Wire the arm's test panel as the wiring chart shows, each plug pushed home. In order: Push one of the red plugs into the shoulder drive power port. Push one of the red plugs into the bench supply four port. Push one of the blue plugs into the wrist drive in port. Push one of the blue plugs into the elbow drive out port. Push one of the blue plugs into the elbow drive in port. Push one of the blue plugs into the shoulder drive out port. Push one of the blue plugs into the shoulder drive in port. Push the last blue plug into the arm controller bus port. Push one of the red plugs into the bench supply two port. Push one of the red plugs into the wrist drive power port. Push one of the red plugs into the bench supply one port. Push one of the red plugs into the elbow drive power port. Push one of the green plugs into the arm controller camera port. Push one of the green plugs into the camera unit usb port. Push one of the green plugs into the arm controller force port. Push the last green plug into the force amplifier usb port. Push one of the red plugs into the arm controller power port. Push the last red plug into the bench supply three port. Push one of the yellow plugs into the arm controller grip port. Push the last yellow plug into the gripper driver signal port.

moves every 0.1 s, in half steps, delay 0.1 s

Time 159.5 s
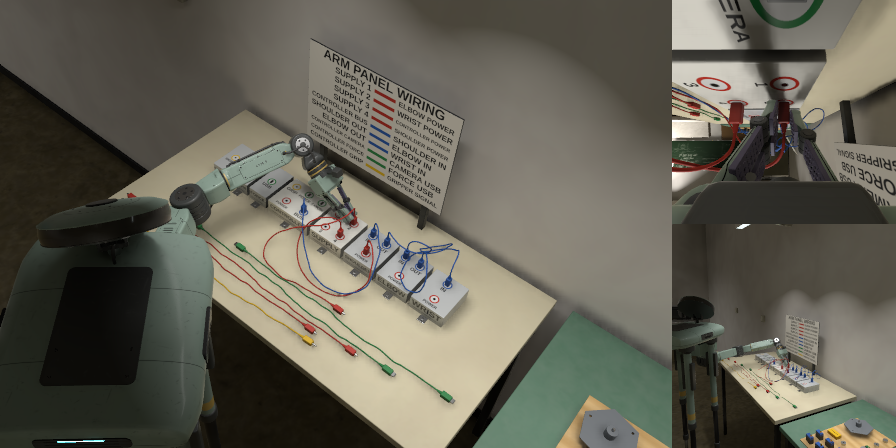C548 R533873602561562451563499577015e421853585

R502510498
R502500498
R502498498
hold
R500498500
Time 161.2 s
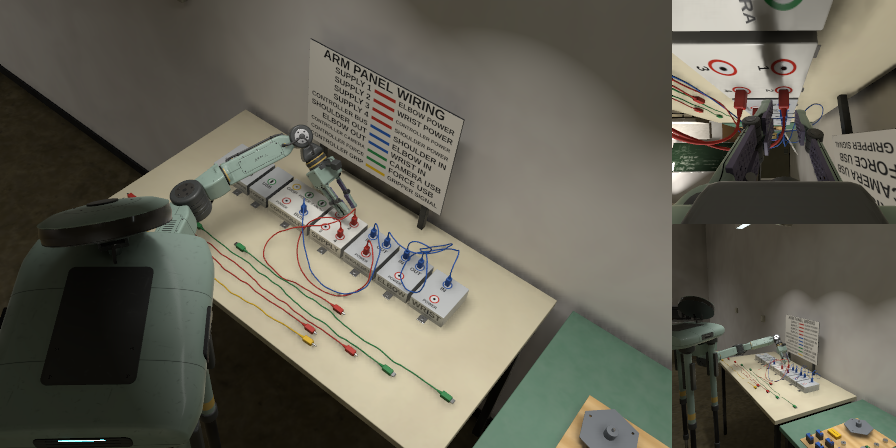C548 R530862605560564452566494575028e421847585

R505414512547532470500e504448496
R516424503556538465500e510464496
R530434495560542463500e514474493
R536448488560542465500e512480493
R539458480563542467500e512488495
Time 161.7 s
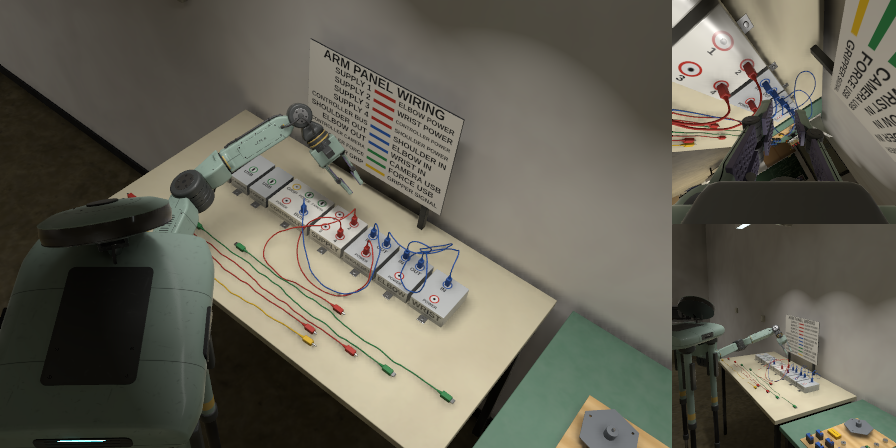C548 R535843605566566464576443532028e424837583

R543466472565542467500e508496498
R540476464565542469500e500498500
R536484460563540471500e496502502
R532488457563540473500e492508502
R528494453563540475500e490510502
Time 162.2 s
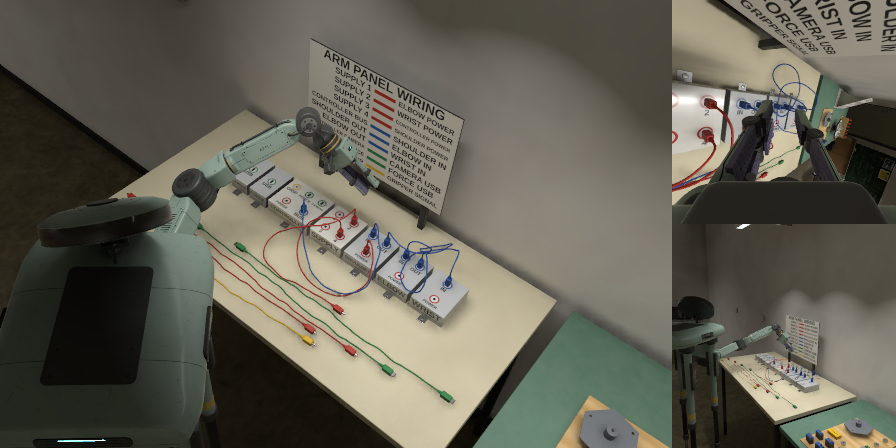C548 R546836595572565477555425462028e425836583

R522498449563540479500
R514502447563540481500
R509506444561542483500
R505510444557540487500e488504503
R499512442556540489500e488496503
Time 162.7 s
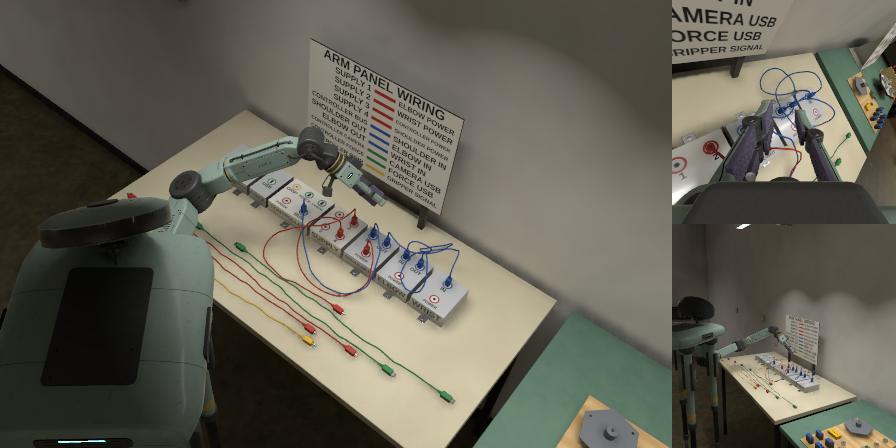C548 R550837581576563486518458411028e422839584

R493512442554542494500
R489514444550542496500
R487516445546540498500
R483518443544542500500
R481520445538542502500
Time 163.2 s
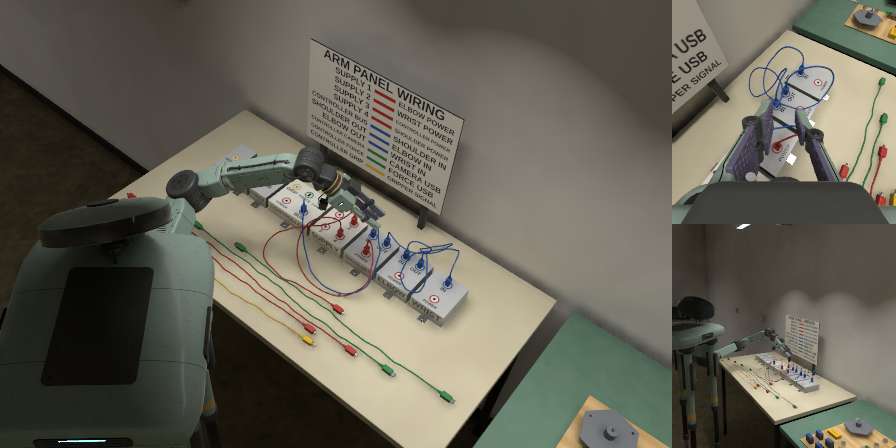C548 R547841565574566487480503402028e420839584

R477524443532544505500e502500500
R473524441526544507500e502500500
R467528439522544507500e506506500
R465534438512540509500e502516502
R455548430495528514500e500522502
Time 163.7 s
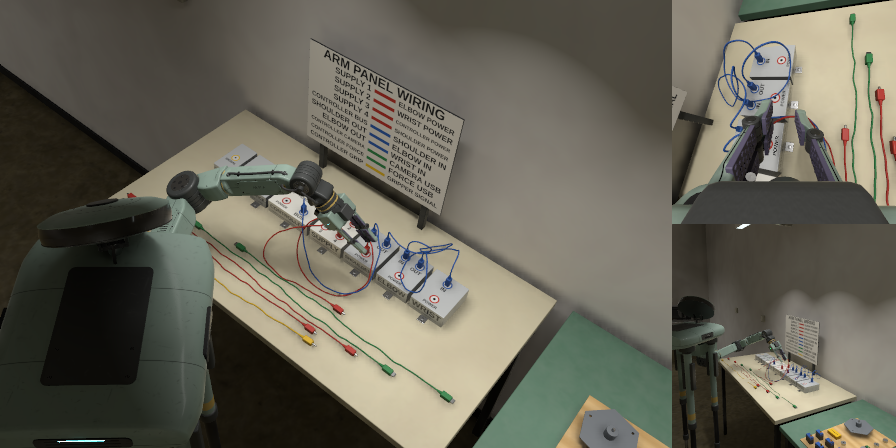C548 R539849549563574476443523421028e421841585

R447558426479514521500
R447566434475506519500
R456566448481502515500
R464566460486500511500e478538503
R473562471
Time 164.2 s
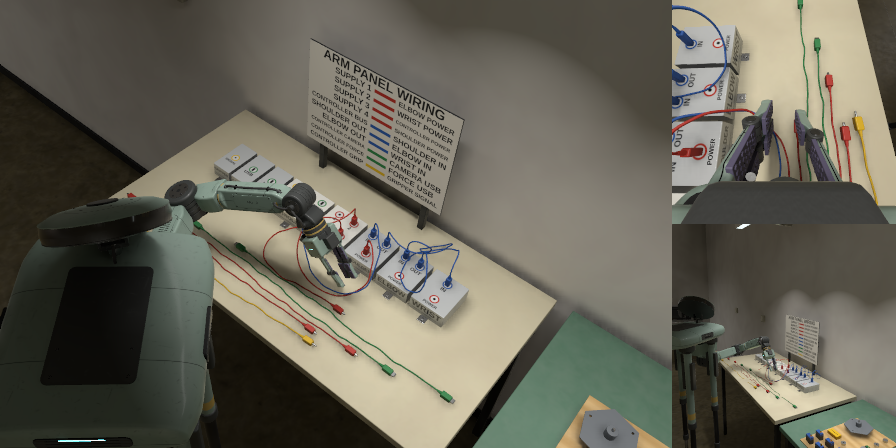C548 R526866533550577459436501424028e416852586

R483550485
R492540492498500502500
R498524498
hold
hold
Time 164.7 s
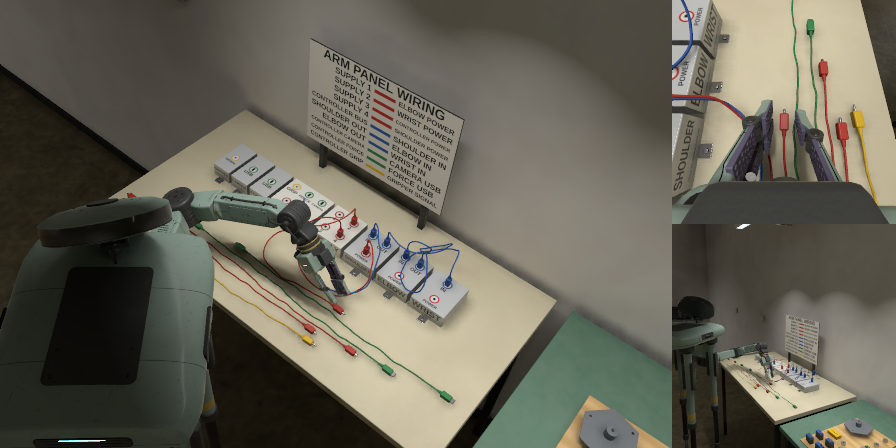C548 R524875530549577458436500423028e414857586

hold
R496520502
R492540502500502500500
R494546502e486524499
R498540500
R498530500
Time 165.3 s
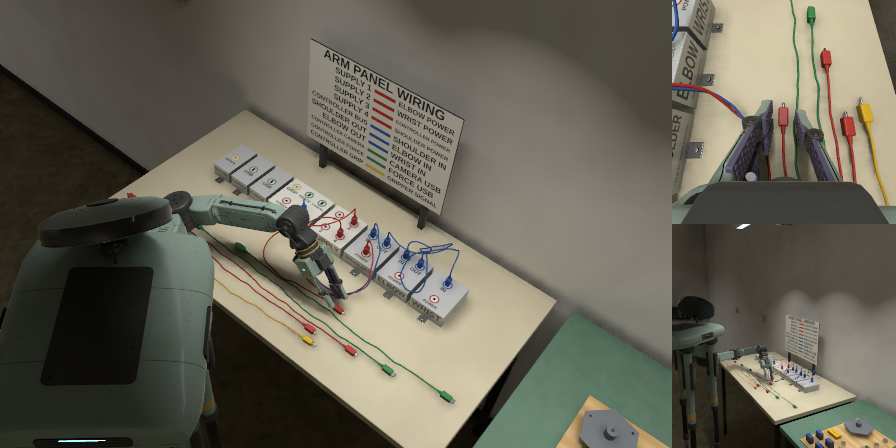C548 R523882531549577458435500424028e411862586

R500522500
hold
R500504500
R500504500500500500472
hold
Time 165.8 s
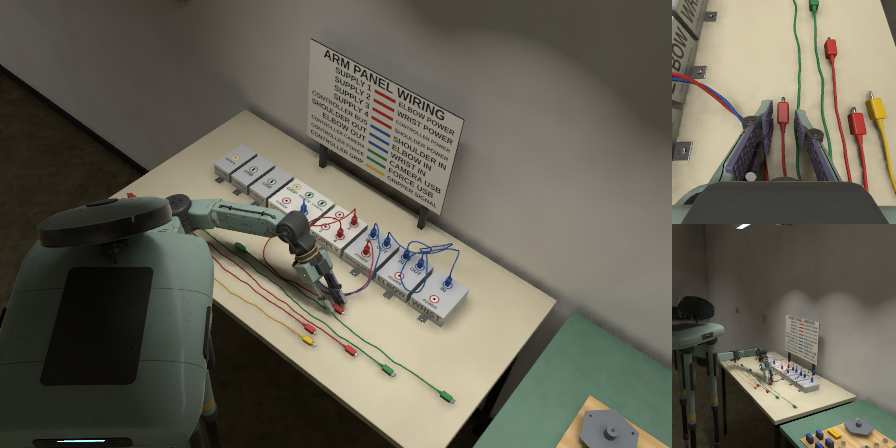C548 R523886531549576458435500424028e410864585

hold
hold
hold
hold
hold
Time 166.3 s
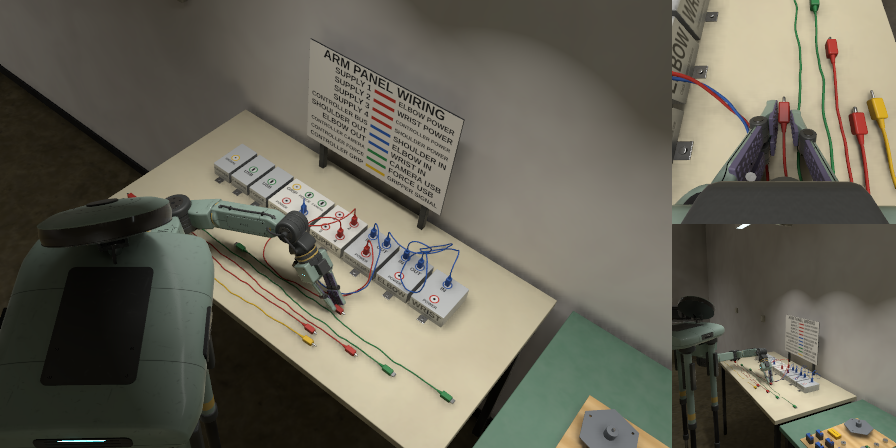C548 R523886531549576458435500424015e410864585

hold
R502472498
R504440498498498502500e516460503
R510418500490482508500e516442505
R518412501481464513500e518436503
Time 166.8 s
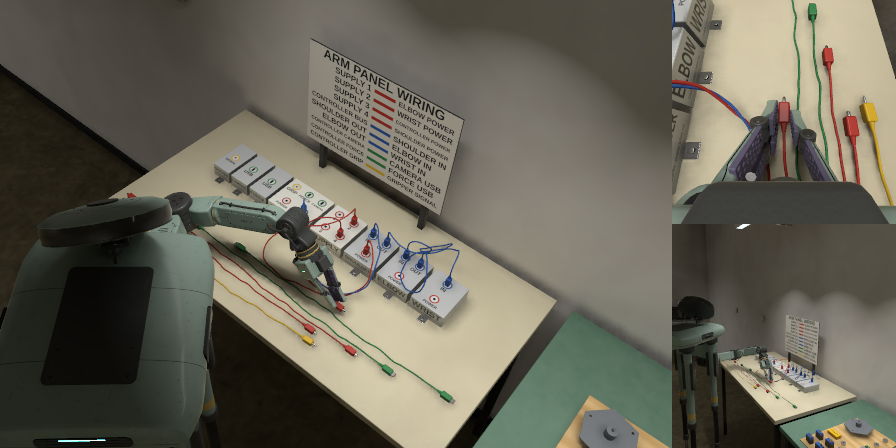C548 R523878531549576458437498422015e413857586

R526416501475454515500
R530428501473450515500
R534438500471448513500
R536446500469450513500
R538452502467450514500e520458493
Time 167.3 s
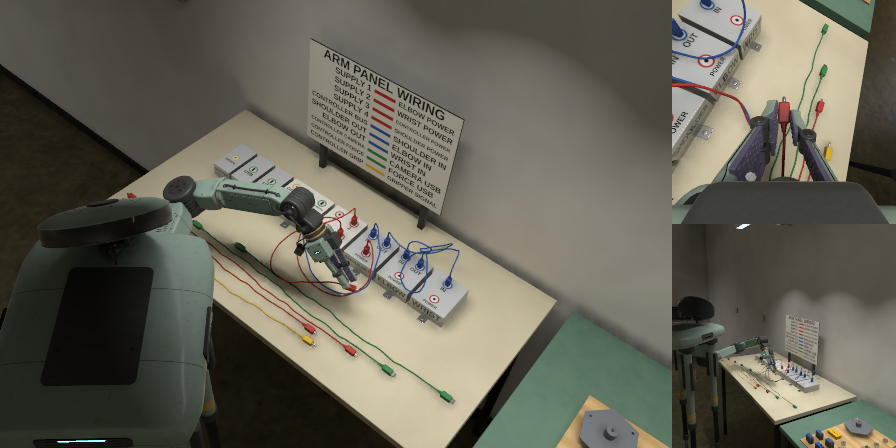C548 R531858531556574463478470407015e419843585

R540456502465450514500e522456491
R542462502465452514500
R544466502463452514500
R546470502461452516500
R548474502459454518500
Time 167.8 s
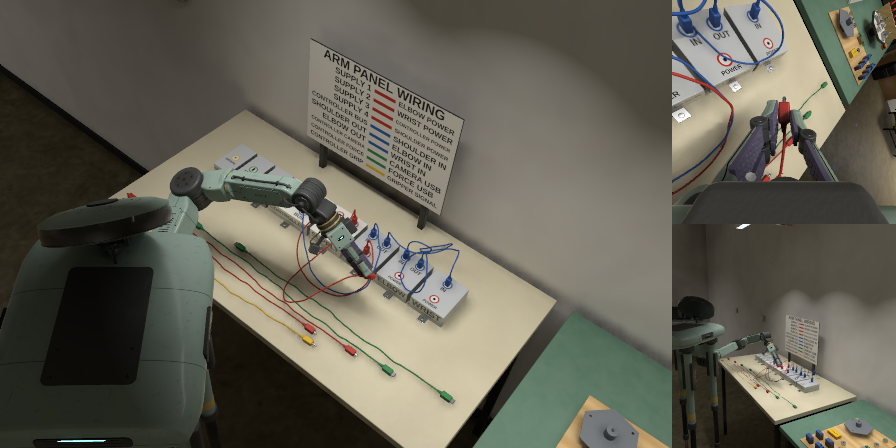C548 R543847531562571466526441424015e426833582

R552476504455452518500e533470484
R552480504453452520500e533474484
R552482504453452522500
R554486504451454524500
R556490505449452526500
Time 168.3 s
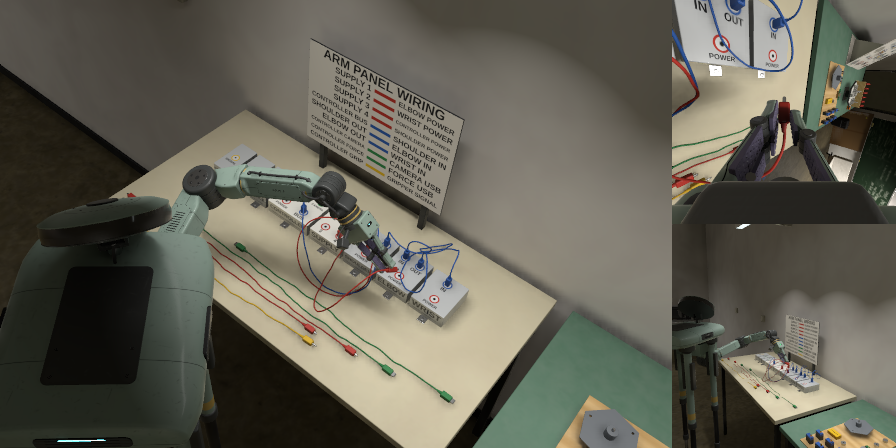C548 R557841532563568464564427474015e437828578

R556494505449454526500
R560498505447454528500e549492474
R562504505449454530500
R564512505449454532500
R566522505447454532500
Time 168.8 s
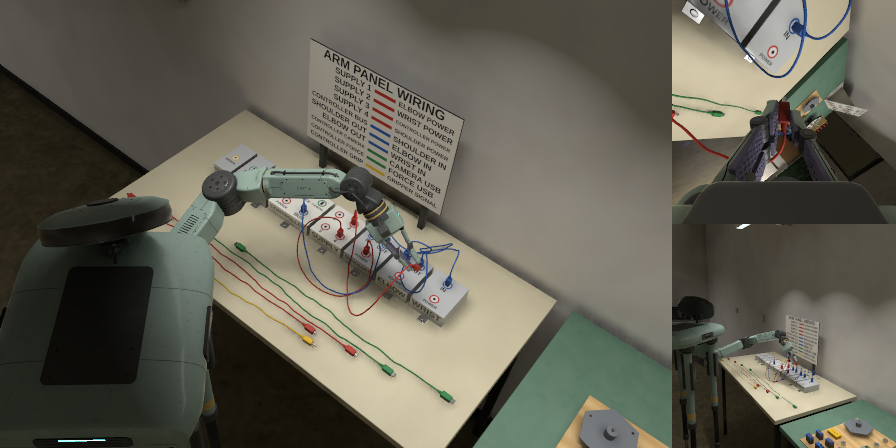C548 R573840534561567457579452538015e452827570

R562538505449456532500
R558554503451456532500
R544566504463466526500e535530478
R528570503477480515500e520528491
R512558503490490506500e506526502
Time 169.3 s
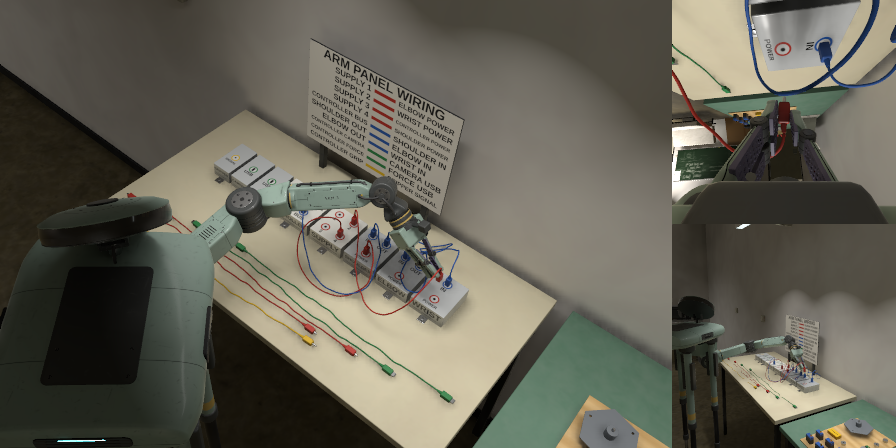C548 R588854535559565451566497575015e464834563

R504544500
R500526500500500500500
R500508500
hold
hold
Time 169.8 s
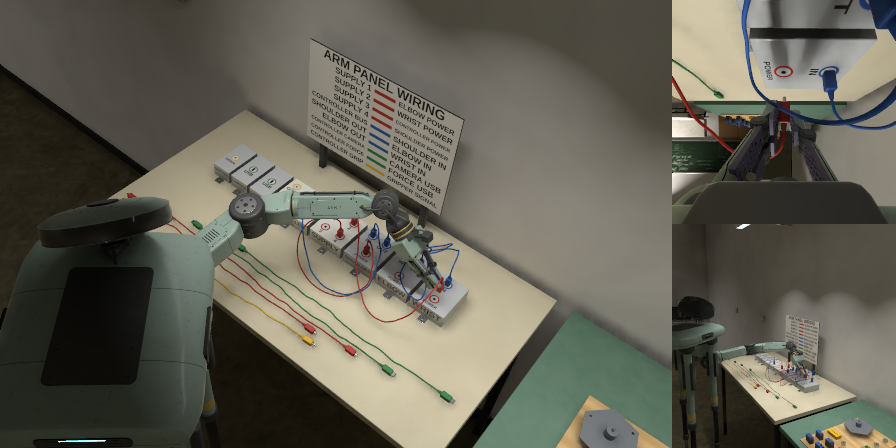C548 R589862535559564451564500577015e464837563

hold
R494518504
R488536509
R490536508
R496526504
R500520500
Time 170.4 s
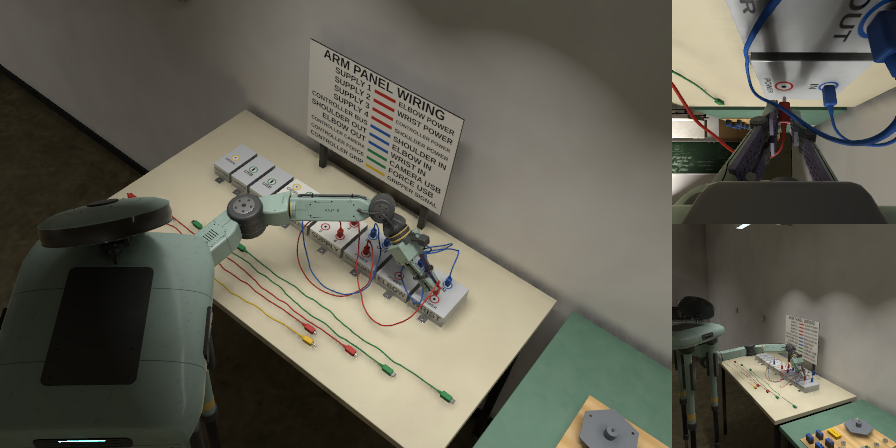C548 R587868536559564451564500577015e462841566

R500518498
R500516500
R500514500
R500518502
R500522502
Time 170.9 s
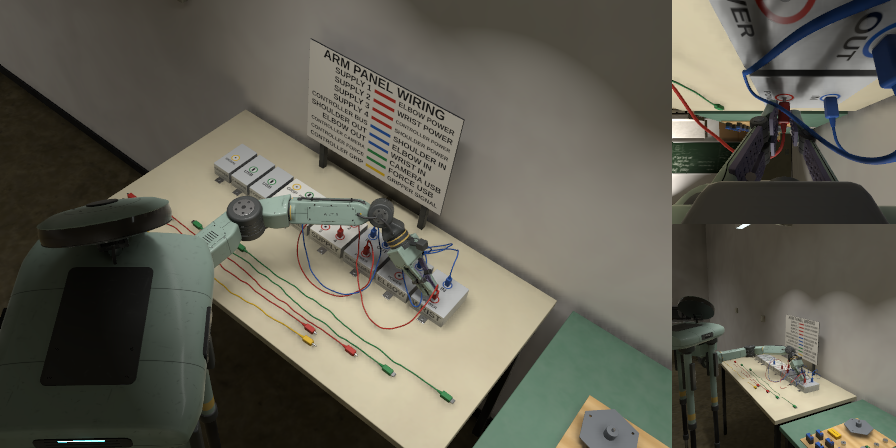C548 R587871536560564451564500577015e461844566

R500526502
R502530500
R502528500
hold
hold
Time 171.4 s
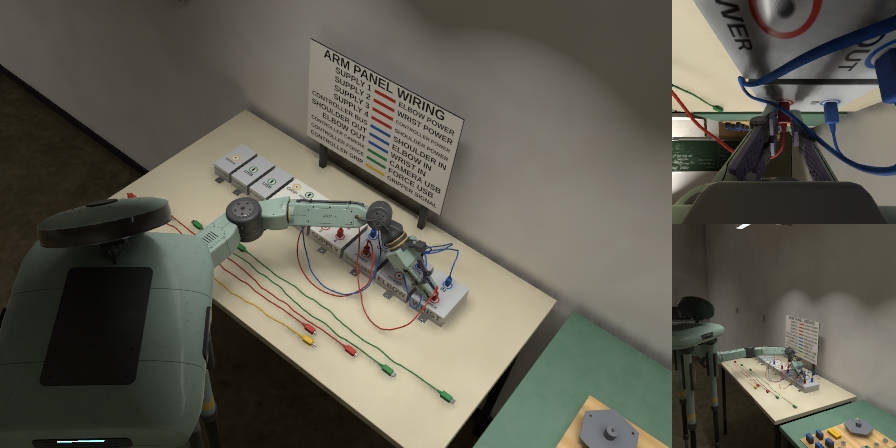C548 R587873536560563451563500577015e461845567

hold
R500510500e506486496
R500500500e504484496
R500498500
R500498500
hold
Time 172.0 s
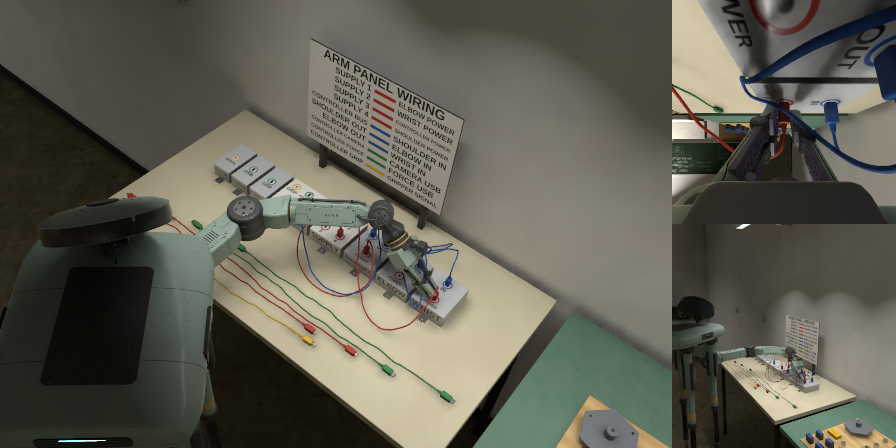C548 R588873536559564451564500577015e461843566

hold
R500502500
R500506500500500500513
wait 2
R500502500
hold
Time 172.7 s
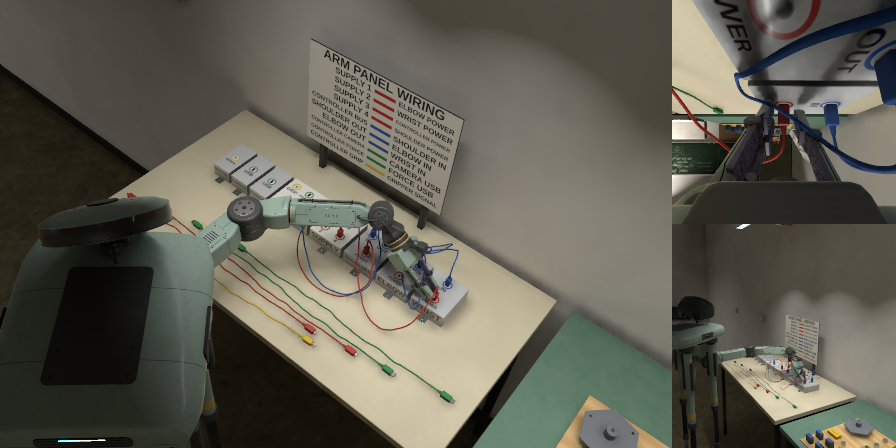C548 R588874536559564451564500577028e461843566

hold
R498496502
R490470508
R479442517
R465424524
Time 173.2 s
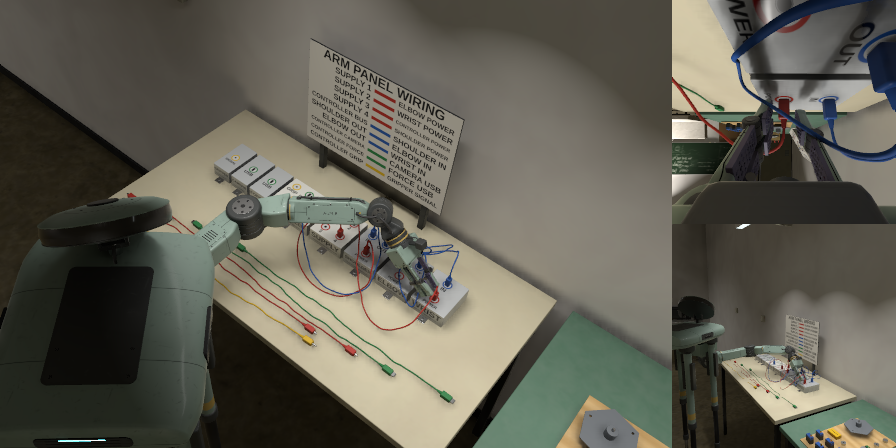C548 R585867538559564451564500577028e459841567

R453418528e457458522
R436418537e443452529
R420424540
R408438544
R400450545
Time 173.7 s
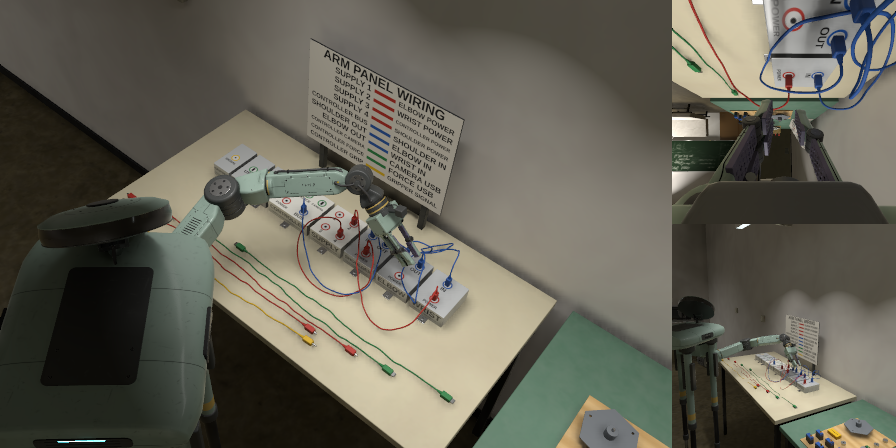C548 R567847548560564452563499577028e443830576

R392460547e402488537
R390468545e401492531
R388474547e401500525
R388480547e405506518
R388484547e402508512
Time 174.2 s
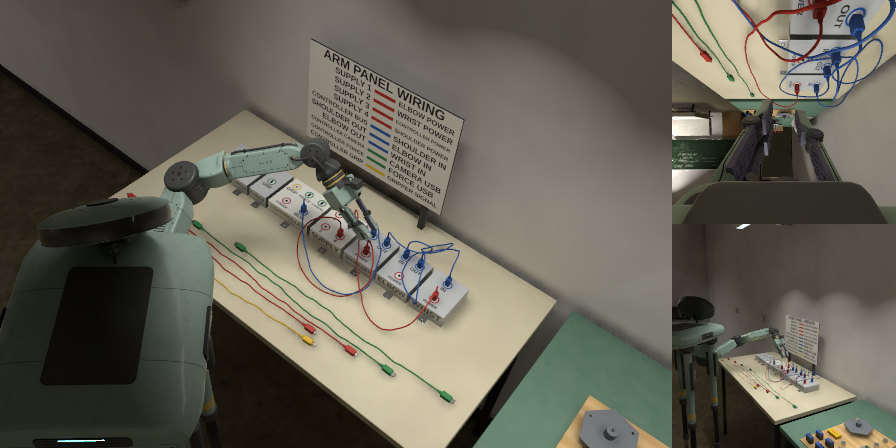C548 R537838560560564452563499578028e415829584

R386488545e400508507
R386492545
R388494547
R388496545504500508500
R386496545509500516500e427484483
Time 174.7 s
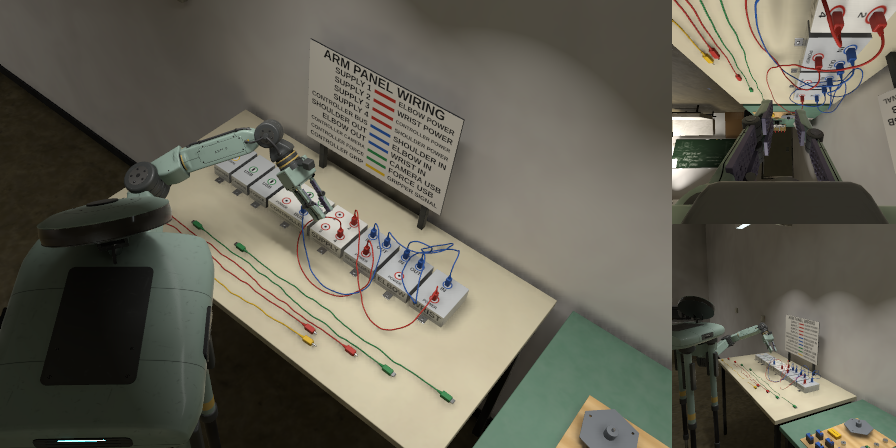C548 R505836573559566453563500578028e389832584

R388496543515502521500e439468479
R390498545519502525500e445458474
R388500545521502529500
R390500541523500531500
R388502543526500533500
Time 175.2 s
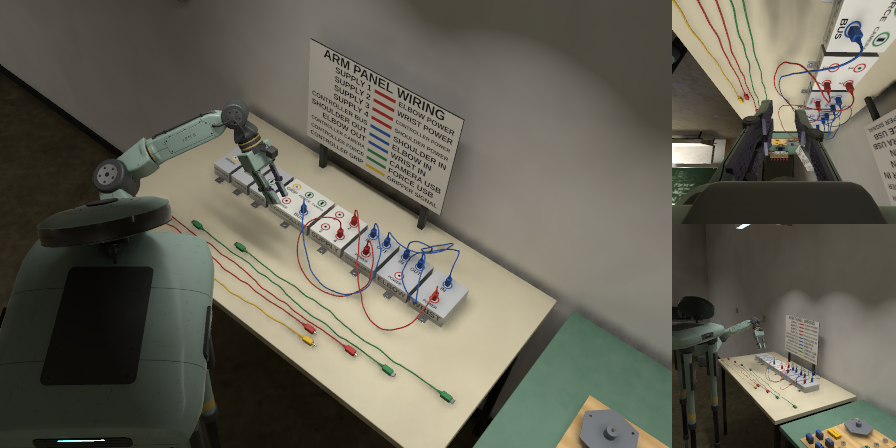C548 R475835585542585467563500578028e373822576

R392504541526502535500e462454466
R392508543528502537500e466452463
R392510541530500537500e464458462
R390512541530500537500e464464462
R392514541530500539500e466468461
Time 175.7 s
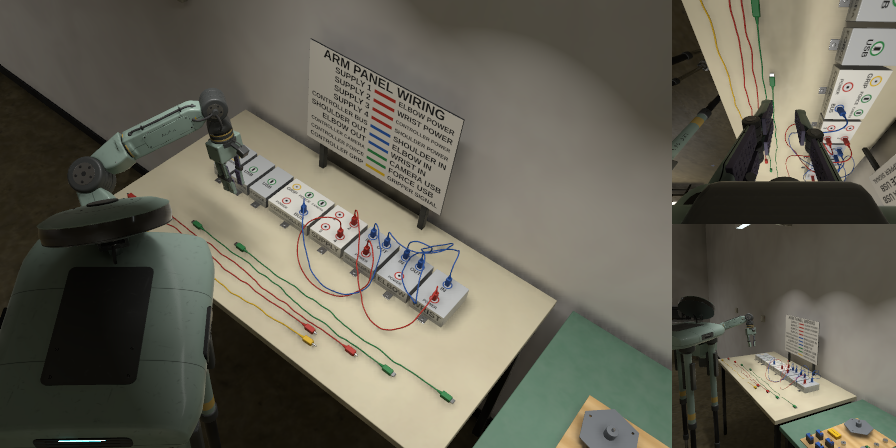C548 R445837596512599491563500578028e362812567

R390516543530500539500e464472460
R394518541530500537500e464478462
R392522541530500539500e460482460
R392526541530500537500e460488460
R394528541528500533500e458496458
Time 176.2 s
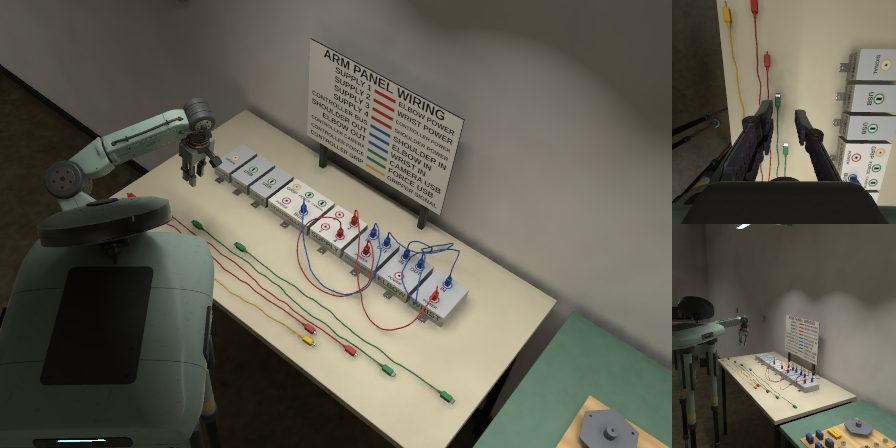C548 R416843607478596518563500578028e352807556

R390532541526500533500e458500458
R394536539523500531500e458506460
R396540539523500527500e458510460
R400546541519500523500e458518464
R404552538517500519500e462522468
